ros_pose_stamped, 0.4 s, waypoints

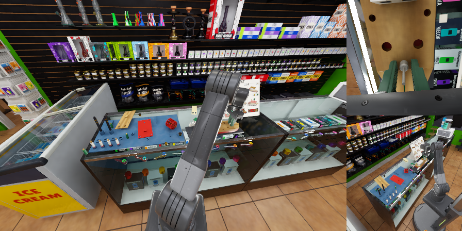R 575 -359 52, 0 -1 -100, 98 22 -1, 22. Head 4 36. Camera -80 4 579, 81 6 -59, 7 -100 0
pose: {position: {x: 0.5754, y: -0.3589, z: 0.0523}, orientation: {x: 0.624, y: 0.781, z: -0.006, w: 0.003}}
gripper: {position: 0.0215}
head: {pan: 0.069, tilt: 0.628}

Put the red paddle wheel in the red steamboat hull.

pose: {position: {x: 0.5751, y: -0.3562, z: 0.0996}, orientation: {x: 0.624, y: 0.781, z: -0.006, w: 0.003}}
head: {pan: 0.071, tilt: 0.628}
